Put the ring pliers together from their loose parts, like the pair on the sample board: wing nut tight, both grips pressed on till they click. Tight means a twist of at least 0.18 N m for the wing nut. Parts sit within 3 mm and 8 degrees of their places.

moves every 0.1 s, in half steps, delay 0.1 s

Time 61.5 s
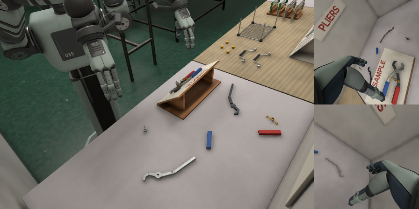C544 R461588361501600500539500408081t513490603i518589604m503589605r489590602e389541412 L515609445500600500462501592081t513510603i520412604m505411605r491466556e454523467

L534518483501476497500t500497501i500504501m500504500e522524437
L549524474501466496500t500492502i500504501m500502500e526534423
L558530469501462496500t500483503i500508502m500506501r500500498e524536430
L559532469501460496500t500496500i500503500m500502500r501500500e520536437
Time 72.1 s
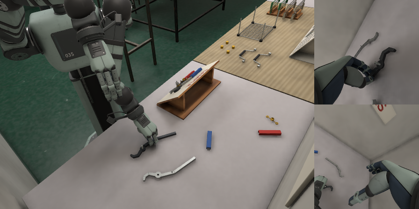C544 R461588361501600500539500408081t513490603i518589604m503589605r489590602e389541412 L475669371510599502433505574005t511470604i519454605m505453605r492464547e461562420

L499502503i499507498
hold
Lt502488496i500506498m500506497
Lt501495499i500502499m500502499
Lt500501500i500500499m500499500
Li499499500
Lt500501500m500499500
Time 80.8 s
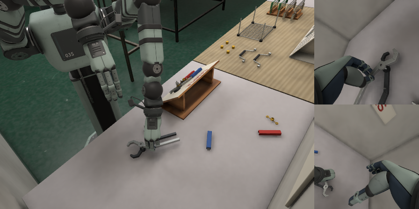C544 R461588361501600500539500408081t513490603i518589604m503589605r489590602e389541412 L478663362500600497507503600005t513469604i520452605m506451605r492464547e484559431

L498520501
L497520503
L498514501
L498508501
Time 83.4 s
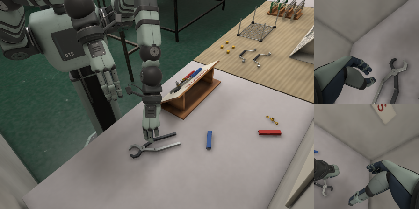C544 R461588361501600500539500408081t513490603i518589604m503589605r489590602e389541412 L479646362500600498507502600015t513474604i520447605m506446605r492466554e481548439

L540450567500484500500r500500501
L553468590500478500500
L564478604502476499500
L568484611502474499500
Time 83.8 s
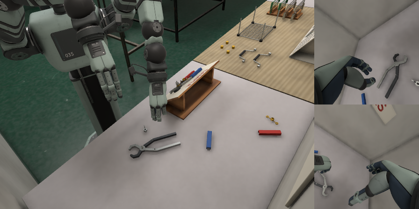C544 R461588361501600500539500408081t513490603i518589604m503589605r489590602e389541412 L487634375500600498496502600016t512475604i520447605m506446605r492466555e484538453

L566484611500474500500
L566484609500474500500
L565486608502474499500
L561492600502476499500e482482556
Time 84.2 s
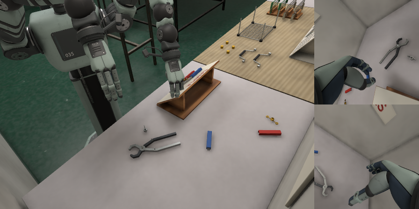C544 R461588361501600500539500408081t513490603i518589604m503589605r489590602e389541412 L503631399500600498477502597016t512475604i520447605m506446605r492466555e488533474

L556494592502478499500e449470505
L556494592502476499500e443470480
L561496600500474500500e462482480
L567502609500474500500e483494480
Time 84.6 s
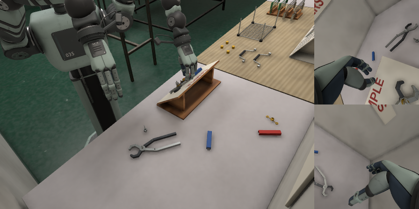C544 R461588361500600500539500408081t513490603i518589604m503589605r489590602e389541411 L516630420500600499460501592016t512475604i520447605m506446605r492466555e480528480

L571508612500474500500e502504472
L571510612500472500500e518514465
L570510610500472500500e534522462
L568512611502472499500e548534464
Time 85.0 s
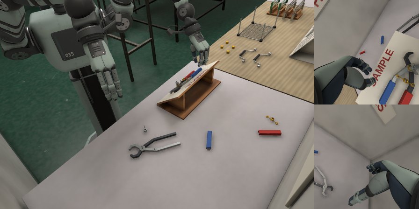C544 R461588361500600500539500408081t513490603i518589604m503589605r489590602e389541412 L531632443500600499443501582016t512475604i520447605m506446605r492466555e479528475

L568512611502474499500e558540478
L564516604500474500500e563544493
L556522593500476500500e559542515
R497498503 L542536573500482500500e553538528
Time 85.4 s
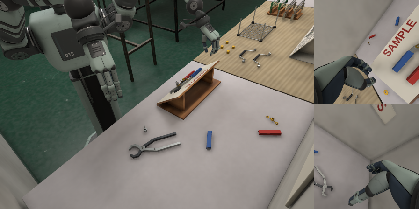C544 R461588361501600500539500408081t513490603i518589604m503589605r489590602e388541411 L546635467500600500428500569016t512475604i520447605m506446605r492466555e491536471

L524550549502488499500
L507562523501492497500
L494574500
L486578490500498500500
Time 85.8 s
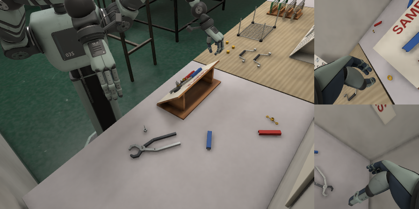C544 R461588361501600500539500408081t513490603i518589604m503589605r489590602e388541411 L553645478500600500421500562016t512475604i520447605m506446605r492466555e501544476

L489574491
L492558496
L493538498
L496520499
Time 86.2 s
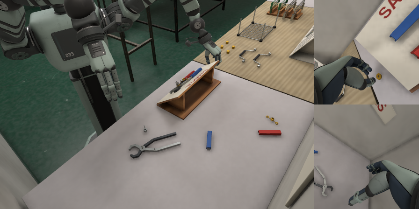C544 R461588361501600500539500408081t513490603i518589604m503589605r489590602e388541411 L551661476500600500421500561016t512475604i520447605m506446605r492466555e509553478

L498506501
L498500501
hold
hold
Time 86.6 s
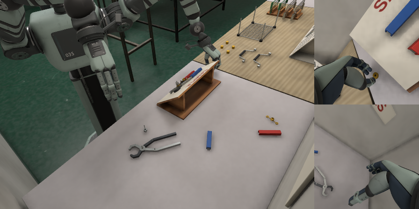C544 R461588361501600500539500408081t513490603i518589604m503589605r489590602e388541411 L551664476500600500421500561016t512475604i520447605m506446605r492466555e510555479

Lt500501501i500498501m500501500
Lt500508502i499489503m499506497
Lt500521502i498477502m499517480
Lt500529499i496471499m499517465
Lt501527497i494476496m501510467
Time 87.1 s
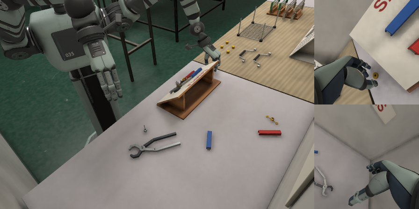C544 R461588361501600500539500408081t513490603i518589604m503589605r489590602e388541411 L551664476500600500421500561031t512488606i519430608m504459592r492466555e510555479

Lm501500479
Li496494498m500499491
Lt500503499
Lm500500498
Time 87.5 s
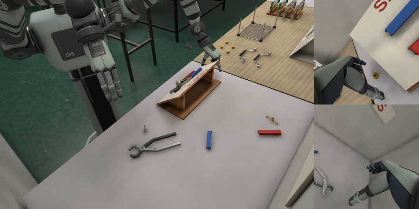C544 R461588361501600500539500408081t513490603i518589604m503589605r489590602e388541411 L551664476500600500421500561060t513510603i513411604m505463564r492466555e510555479

Lt500499501i500502501
hold
L498500501t499496501i500501500
L498502501t500494501i500503501
L498504501i500505501
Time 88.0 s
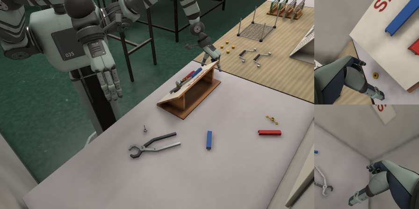C544 R461588361501600500539500408081t513490603i518589604m503589605r489590602e388541411 L551664476500600500421500561058t513509604i513413604m505463563r492466555e510556479

L498504501t500494497i500505499
L498504501t500494495i500504498
L496504501t500495494i500505493
L496504501t500496494i500504493
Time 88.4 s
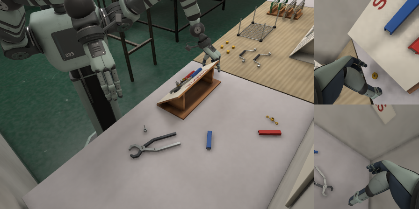C544 R461588361501600500539500408081t513490603i518589604m503589605r489590602e388541411 L552665476500600500421500561046t513500602i513421605m505463563r492466555e511556479

L498504501t500495493i500506491
L498504501t500494493i500507491
L498504501t500493494i500509493
L498504501t500491497i501509497
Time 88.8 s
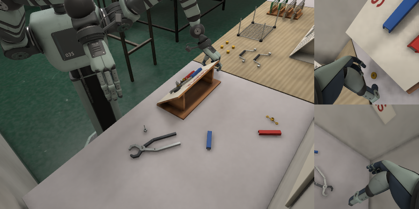C544 R461588361501600500539500408081t513490603i518589604m503589605r489590602e388541411 L551667476500600500421500561035t513493594i513429595m505463563r492466555e511557479

L498510501t501491499
L498516501t500496499i500503499m500500499r500500499
L498518501t500500499i500501500m500500499r500500501
L498518501t500499499i500502500m500501500r500500501
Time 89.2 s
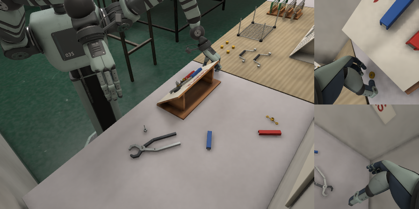C544 R461588361501600500539500408081t513490603i518589604m503589605r489590602e388541411 L552669476500600500421500561021t514484591i514437591m505463562r492466555e512559480

L498512501t500498500m500500501
Lt500497500i500502500
Lt500499500i500503500m500500499r500500499
Lt500501500i500500501m500500499
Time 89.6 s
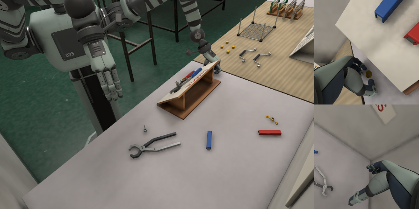C544 R461588361500600500539500408081t513490603i518589604m503589605r489590602e388541411 L552672475500600500421500561019t513482590i514439591m505463563r492466556e514562481

Lt500498500i500503500m500500499
Lt501496500i501505500m500500501
hold
Lt501496500i501505500
Li500505500
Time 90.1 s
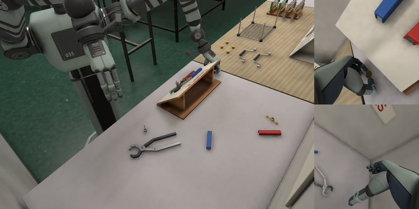C544 R461588361501600500539500408081t513490603i518589604m503589605r489590602e388541411 L552672475500600500421500561013t514480590i515444592m505464562r492466555e513562481

Lt500497500i500505500
Lt500497500i500505500
Lt500497500i501505500
Lt500501500i500501500
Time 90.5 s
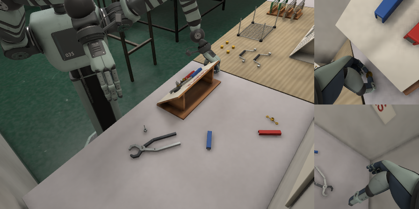C544 R461588361501600500539500408081t513490603i518589604m503589605r489590602e388541411 L552672475500600500421500561007t514476591i515450592m505464563r492466555e513562481

Lt500498499i501503498m500500498r500500499
Lt500497498m500500497r500500497
Lt501495498i501504498
L496494501m500500497
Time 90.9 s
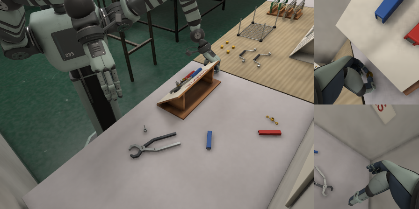C544 R461588361501600500539500408081t513490603i518589604m503589605r489590602e388541411 L552672475500600500421500561007t514476591i515450592m505464561r492466554e513562481

L496486501i500505498m500500497r500500498
L498470501r500500498
L498454501m500500497r500500498
L498446501
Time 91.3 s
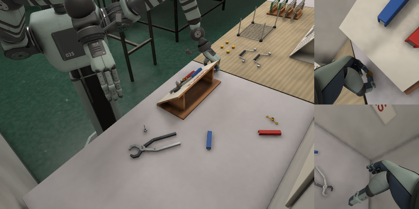C544 R461588361500600500539500408081t513490603i518589604m503589605r489590602e388541411 L552669476500600500421500561006t515475591i515450592m505464558r492466551e512559480

L497446503m500500498r500499498
L496456501
L498470501
L499484503t499497498m500499499r500499499
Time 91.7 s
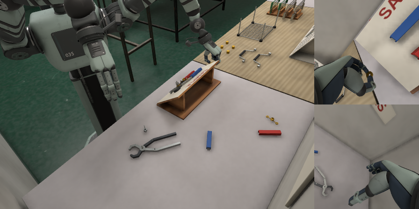C544 R461588361501600500539500408081t513490603i518589604m503589605r489590602e388541411 L552659475500600500421500561006t515475591i515450592m505464555r492466549e507552477

L499494503
hold
hold
hold
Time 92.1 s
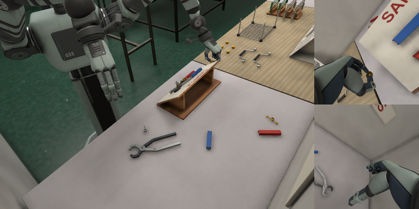C544 R461588361500600500539500408081t513490603i518589604m503589605r489590602e388541411 L552657475500600500421500561007t515475590i515450592m505463554r492465548e506551477

Le498496515
Le496490533
Le495488544
Le493488546
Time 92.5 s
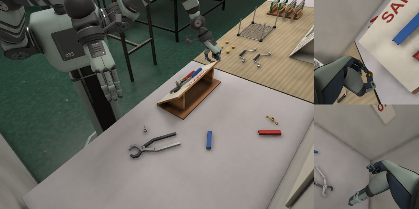C544 R461588361501600500539500408081t513490603i518589604m503589605r489590602e388541411 L552657475500600500421500561007t515475590i515450592m505463554r492465548e506549480

Le493492546
R485508505500496500500 L499488503
R469520510500490500500 L501472504e489486491
R445536517500480500500 L502450508e483478466
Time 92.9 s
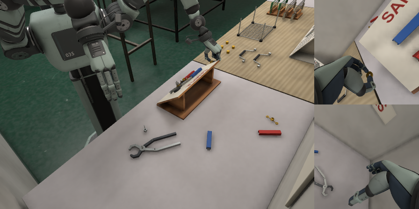C544 R460589362500600500540500408081t513490603i518589604m503589605r489590602e387540411 L552657476500600500421500561007t515475590i515450592m505463554r492465548e504547488

R421552529500470500500e395488439 L503430510e471470467
R407562537499464498500 L499422503
R400570542500460500500 L488426487499502498500
R397574545501460502500 L470442465
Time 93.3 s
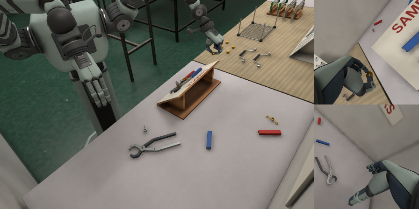C544 R446600366501600500557499418081t513490603i518589604m503589605r489590602e365537399 L553643477500600500421500561007t515475590i515450593m505463554r492465548e498540482

R396578543503460501500 L451460438500502500500t500497499i501506497
R399576540503460501500 L436474415501504502500
R403574537503462501500 L426482404501504502500
R416562534500466500500 L421486401500504500500
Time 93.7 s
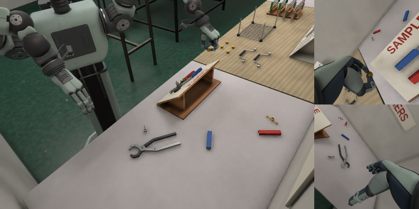C544 R424616375500600500579500438081t513490603i518589604m503589605r489590602e340543391 L544634464500600500422500563007t515475591i515450592m505463554r492465548e486532473

R439542527500476500500 L421486401500504500500
R464522518500486500500 L423486400500504500500
R486510509 L423488402500504500500
L423490402500506500500
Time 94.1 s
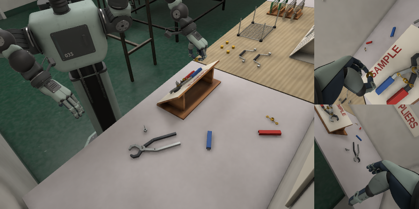C544 R411626381501600500589499454081t513490603i518589604m503589605r489590602e325551389 L527631442500600500424500565007t515476591i515450592m505463554r492465548e468529457

L425494400
L425498400500504500500e404518461
L441500426e440508487
L473496467
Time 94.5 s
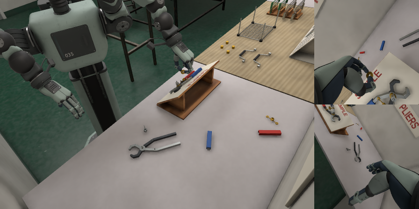C544 R411627381500600500589500454081t513490603i518589604m503589605r489590602e325551389 L510630420500600501426499568007t515476591i515450592m505463554r492465548e446532445

hold
hold
hold
hold
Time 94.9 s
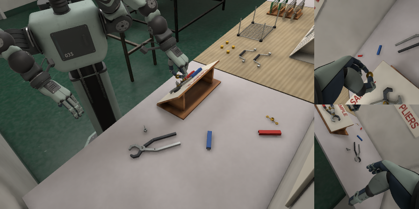C544 R411626381500600500589500454081t513490603i518589604m503589605r489590602e325551389 L507630415500600500426500568007t515476591i515450592m505463554r492465548e443532445

hold
L499500503
R497498503
L501500504
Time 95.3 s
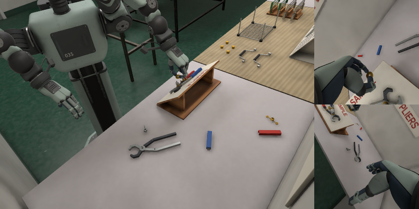C544 R411626381500600500589500454081t513490603i518589604m503589605r489590602e325551389 L507630415500600500427500568007t515476591i515450592m505463554r492465548e443532445

R499498503 L501500504
hold
hold
L487508485499502498500e498504494
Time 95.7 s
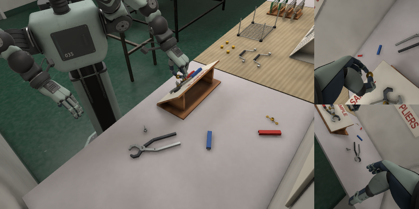C544 R410626381500600500589500454081t513490603i518589604m503589605r489590602e324551389 L507630415500600500426500568007t515476591i515450592m505463554r492465548e443532445

L472520465e495506491
L454534439500502500500e495512485
L438546417500504500500e499516477
L430552404499504498500e509522470
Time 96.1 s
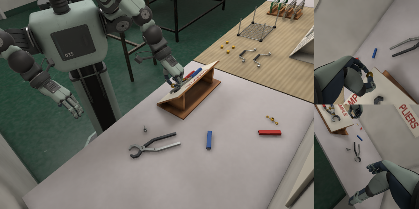C544 R410626381500600500589500454081t513490603i518589604m503589605r489590602e324551389 L499636405500600500428500569007t515476591i515450592m505463554r492465548e443533444

L427554401499504498500e520528462
L425554402499504498500e531536457
L425552402500506500500e537544451
L425552402498506501500e539556444
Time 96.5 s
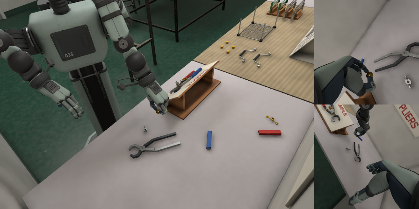C544 R410626381500600500589500454081t513490603i518589604m503589605r489590602e324551389 L483648384500600500430500571007t515476591i515450592m505463554r492465548e446539436

L429554407497504499500e537568443
L444554429e532572448
L462552453500502500500e527566458
L483542478e521548473
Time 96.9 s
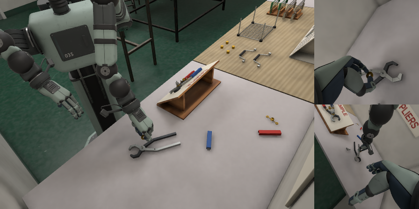C544 R410626380500600500589500454081t513490603i518589604m503589605r489590602e324551389 L470659366500600500431500573007t515476591i515450592m505463554r492465548e454552425

L495528497498502501500e516532484
L499514504e510516493
Le505508496
hold
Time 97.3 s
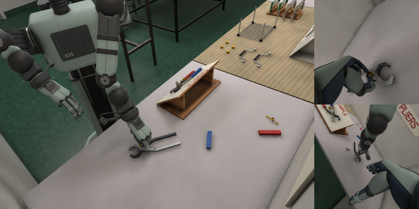C544 R410626381500600500589500454081t513490603i518589604m503589605r489590602e324551389 L468665364500600500432500573007t515476591i515450592m505463554r492465548e457559421

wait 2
L503498501
hold
L503498503
hold
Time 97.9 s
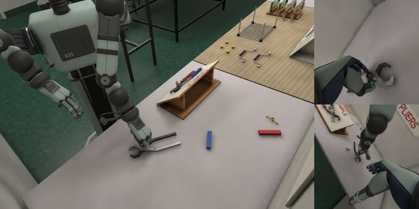C544 R410626381500600500589500454081t513490603i518589604m503589605r489590602e324551389 L468665364500600500432500573007t515476591i515450592m505463554r492465548e457559421

hold
hold
L501498502494500506500
L500500500488500514500
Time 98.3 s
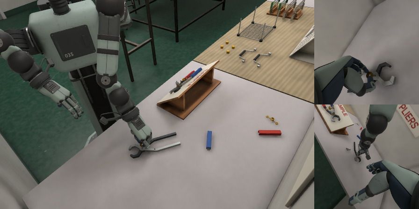C544 R410626381500600500589500454081t513490603i518589604m503589605r489590602e324551389 L469665364500600499432500573007t515476591i515450592m505463554r492465548e458559421

L499504503485500519500
L499508503485500519500
L499514503489500512500
L501518502
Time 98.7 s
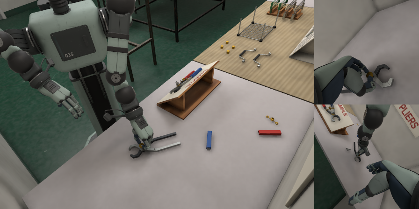C544 R410626381500600500589500454081t513490603i518589604m503589605r489590602e324551389 L468666363487599489432499573007t515476591i515450592m505463554r492465548e465559423

L499516503
L498510501
hold
L501500502
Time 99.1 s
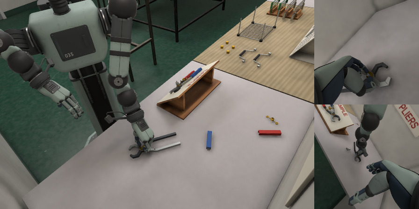C544 R410626381500600500589500454081t513490603i518589604m503589605r489590602e324551389 L468669363487598488432500573007t515476591i515450592m505463554r492465548e466561422

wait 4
L499500503
hold
hold
Lt500498499i501503499
Lt500500501i500501500
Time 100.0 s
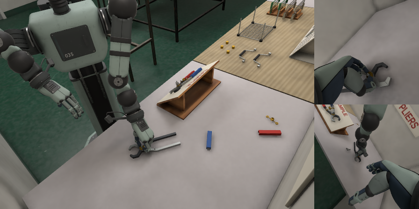C544 R410626381500600500589500454081t513490603i518589604m503589605r489590602e324551389 L468669363487598488432500573007t515476591i515450592m505463554r492465548e466562421

Lt500501500i500499500
hold
Lt500502500i500498500
Lt500502500i500498500
Lt499505500i499494500m500500501r500500501
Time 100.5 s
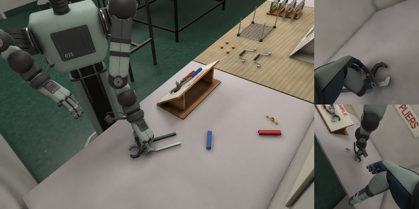C544 R410626381500600500589500454081t513490603i518589604m503589605r489590602e324551389 L468669363487598488432500573009t515477591i515449592m505463554r492465548e466562421

Lt499506500i499492499m500501504r500501504
Lt499503499m500500505r500501505
Lt500500499m500500505r500501505
L501494502m500500504
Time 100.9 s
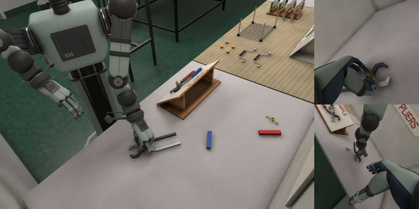C544 R410626381500600500589500454081t513490603i518589604m503589605r489590602e324551389 L468669363487598488432500573018t514482591i514441591m505463558r492466552e466562421

L501486504r500500502
L501470504m500500502
L501452502r500500501
L501446502m500500501
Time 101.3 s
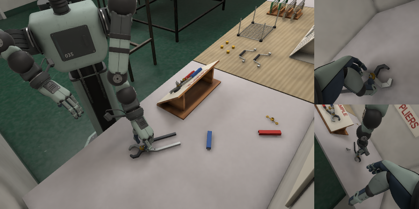C544 R410626381500600500589500454081t513490603i518589604m503589605r489590602e324551389 L468665363487598488432500573017t514481590i514441591m505463562r492466555e466559423

L501448502
L501460502
L499474503
L501486502
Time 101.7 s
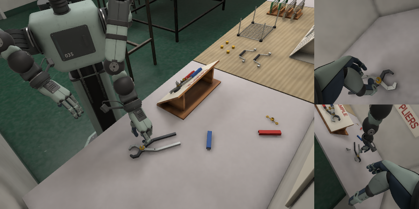C544 R410626381500600500589500454081t513490603i518589604m503589605r489590602e324551389 L468655363487598488432500573017t514481590i514441591m505463562r492466555e466552427

L501494502
hold
hold
B501503500
B504513500
